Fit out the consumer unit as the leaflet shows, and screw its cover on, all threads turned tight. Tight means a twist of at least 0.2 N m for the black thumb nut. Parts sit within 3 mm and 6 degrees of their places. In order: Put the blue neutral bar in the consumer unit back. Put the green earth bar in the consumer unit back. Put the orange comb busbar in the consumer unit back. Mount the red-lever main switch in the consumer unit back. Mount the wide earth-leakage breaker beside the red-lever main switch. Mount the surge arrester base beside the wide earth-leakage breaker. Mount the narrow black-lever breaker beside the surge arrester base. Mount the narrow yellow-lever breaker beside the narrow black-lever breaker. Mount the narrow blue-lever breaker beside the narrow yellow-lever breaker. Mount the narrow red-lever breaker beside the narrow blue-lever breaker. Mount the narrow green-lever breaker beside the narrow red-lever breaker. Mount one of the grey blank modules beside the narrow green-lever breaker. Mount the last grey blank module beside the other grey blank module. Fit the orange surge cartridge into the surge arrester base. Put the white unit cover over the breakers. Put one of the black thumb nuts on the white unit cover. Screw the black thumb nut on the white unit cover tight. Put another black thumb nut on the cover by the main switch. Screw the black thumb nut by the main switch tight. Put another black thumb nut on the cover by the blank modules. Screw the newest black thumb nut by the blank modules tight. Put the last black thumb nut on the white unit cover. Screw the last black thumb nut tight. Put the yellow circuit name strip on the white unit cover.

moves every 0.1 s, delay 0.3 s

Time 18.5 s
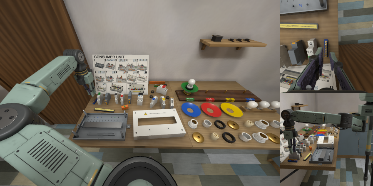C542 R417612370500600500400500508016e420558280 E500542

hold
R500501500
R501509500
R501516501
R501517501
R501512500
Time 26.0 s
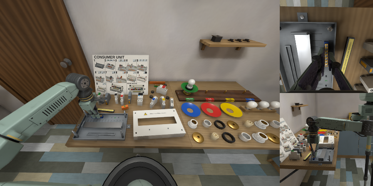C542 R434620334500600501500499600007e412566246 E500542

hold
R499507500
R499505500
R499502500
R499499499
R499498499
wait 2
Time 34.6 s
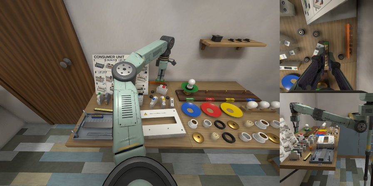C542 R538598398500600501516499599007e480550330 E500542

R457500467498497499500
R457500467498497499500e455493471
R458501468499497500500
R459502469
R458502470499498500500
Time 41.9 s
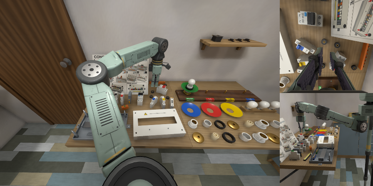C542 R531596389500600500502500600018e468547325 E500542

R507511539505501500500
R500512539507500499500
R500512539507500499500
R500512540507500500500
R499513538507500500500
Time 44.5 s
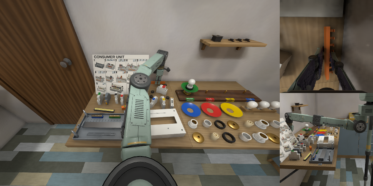C542 R539622425501599512502488599018e500566336 E500542

hold
hold
hold
hold
R499483497
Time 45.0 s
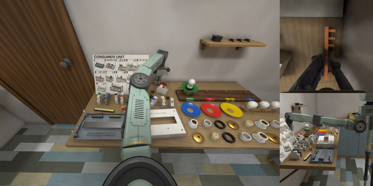C542 R539622425501599512502488599007e500566336 E500542

R500466494
R501461490
R504466487
R505470487
R506471485
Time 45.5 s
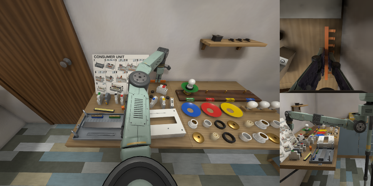C542 R540613424501599513502487599007e498561335 E500542

R503480476498499500500
R501488466495499500500
R499491460494500500500
R499491459493500500500e476486491
R500491459493499500500
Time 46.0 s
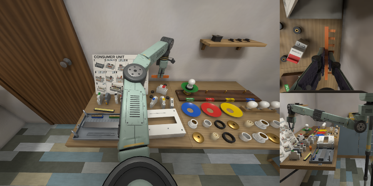C542 R542599412500599510501490599007e490552332 E500542

R498493460494499500500
R484496464496500500500
R470499465
R463500467
R463500467
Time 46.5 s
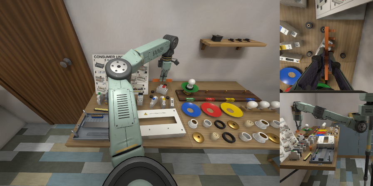C542 R539595391500600502501498600007e475546327 E500542

R462501467e456504478
R461501467e457512478
R461500467
R462500468
R463500467
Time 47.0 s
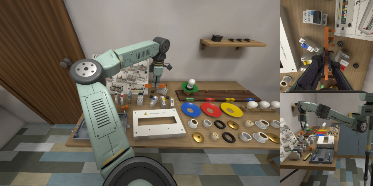C542 R520595373500600502501498600007e451546314 E500542

R462501467
R463502467
R462503466
R464502467
R464502468
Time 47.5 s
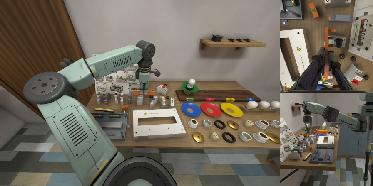C542 R500596355500600502501498600007e432547296 E500542

R465501467e479501456
R466501467
R466500468
R465500469499500500500
R464501469
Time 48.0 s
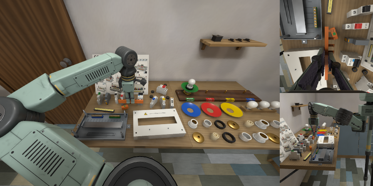C542 R483597339500600501501499600007e420550273 E500542

R463502468e491510450
R463502468e496505448
R463501469e502497445
R464501469e506494444
R467504471
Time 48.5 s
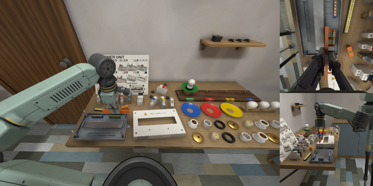C542 R465597322500600501501499600007e414556247 E500542

R474519477
R482533485
R492534493
R498528497
R501522499
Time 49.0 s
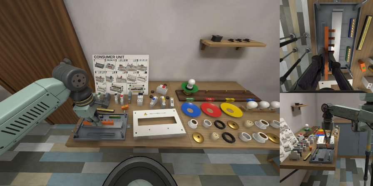C542 R448605307501600501501499600007e416561224 E500542

R500520500
R500512500
R500504500
hold
R500500500
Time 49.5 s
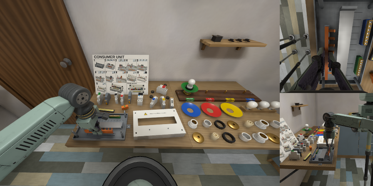C542 R447617307500600500501500600007e415567223 E500542

R500501500
R500505501
R500508502500499500500
R500508503
R500506502
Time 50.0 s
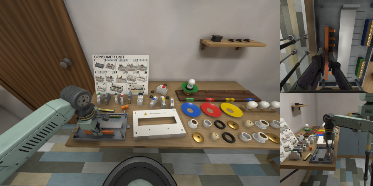C542 R447618307500600500501500600007e415567223 E500542

R500505501
R500505500
R500507500
R500506500
R500506500
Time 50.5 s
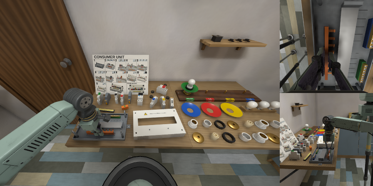C542 R447621307500600500500500600007e415569223 E500542

hold
hold
R500502500
R500498500
R500497500
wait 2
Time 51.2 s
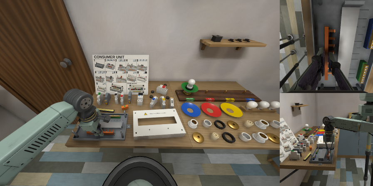C542 R447621307500600500500500600007e415569223 E500542

R500497500500500500515
R500497500500500500507
hold
hold
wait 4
R500484501
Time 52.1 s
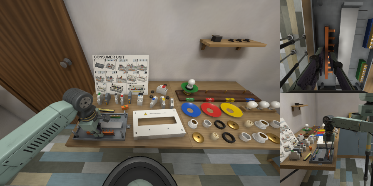C542 R447620307500600500500500600014e415569223 E500542

R501468502500500500540
R504463505500500500540
R508468508500500500540e501477513
R511471510500500500536
R514474511500499500500
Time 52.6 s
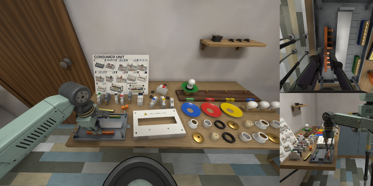C542 R448608309500600501500499600027e415563225 E500542

R524482518500495500500
R534493526499492500500
R539497531500490500500
R538497531500489500500
R538497530501489499500e508488549
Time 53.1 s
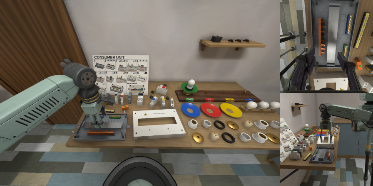C542 R461599319500600500492500600058e415552239 E500542

R538497531501489499500e508497551
R537498531500490499500e511498551
R538498531500490500500e512503554
R538499531501490500500
R537500531501489500500e519498547
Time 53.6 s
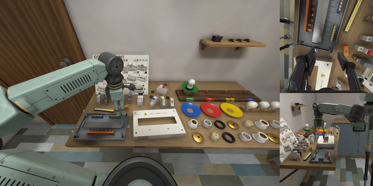C542 R479597334500600500474500597058e420545266 E500542

R537499532501489500500e521506549
R537499533501490500500
R537499533501490500500
R539498532501489500500
R539497532501489499500
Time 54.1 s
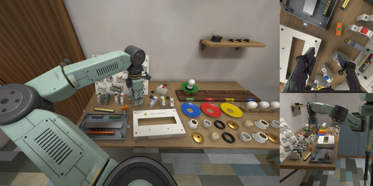C542 R498597350500600500456500590058e430546292 E500542

R537497532501490499500e533500534
R537497531501490500500e534512536
R537498531501489500500
R535501533501488500500
R532503534501486500500
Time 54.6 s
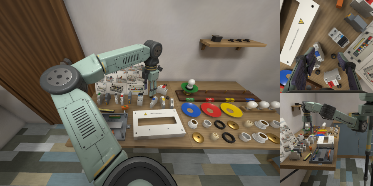C542 R518595367500600500440500580058e448545312 E500542

R531506535501486500500
R531508536501486500500
R532508537501485500500
R530509534501486500500
R518516521502492500500
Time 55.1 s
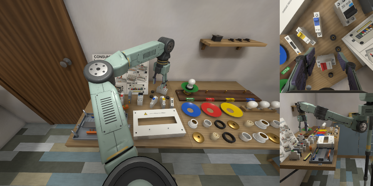C542 R538597387499600499420500560058e470547326 E500542

R506523507
R500525500
R499523499501500499500
R500520500
R499516501
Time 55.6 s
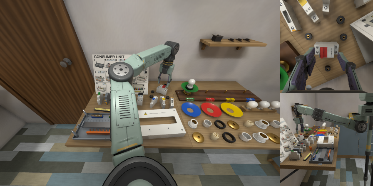C542 R545606394499600500414499552058e481552331 E500542

R499509501
hold
hold
hold
R500500500500500500460
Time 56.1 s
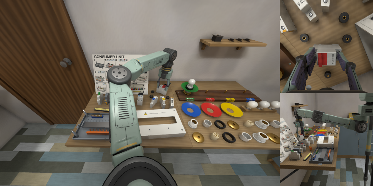C542 R544613394500600501414500552058e480556331 E500542

R500500500500500500460
R500500500500500500460
R500500500500500500460
R500500500500500500490
R500500500500500500490
R500500500500500500490
hold
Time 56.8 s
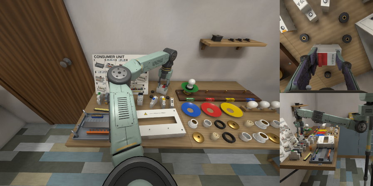C542 R544613394500600501414500552045e479556331 E500542

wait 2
R500485500
R500470500
R500462496
R499464493
R498465491
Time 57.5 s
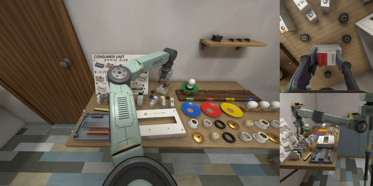C542 R544607394500600501414500552044e480553331 E500542

R496467489499501500500
R486479483499506500500
R476492477500511500500
R470498473500513500500
R470498471499514500500
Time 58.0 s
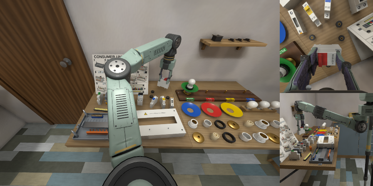C542 R543591390500600500415500553044e478545327 E500542

R471498471499514500500
R470498471499514500500
R471497472499514500500
R470498472499514501500e467505480
R465499474499512501500
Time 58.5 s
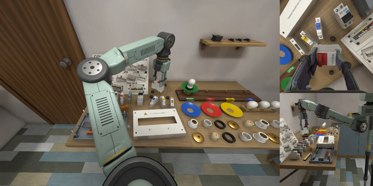C542 R528590375500600501430499572044e457543317 E500542

R458501475499511500500
R455501476499510500500
R454501477499509500500
R455500478499509500500
R453500477500509500500
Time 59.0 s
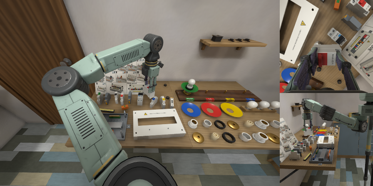C542 R509590361500600501448499586044e439547303 E500542

R454500477500509500500
R454501477499509500500e477499456
R455501477499510501500
R454501477500510501500e482503456
R455501477500509500500e486498453
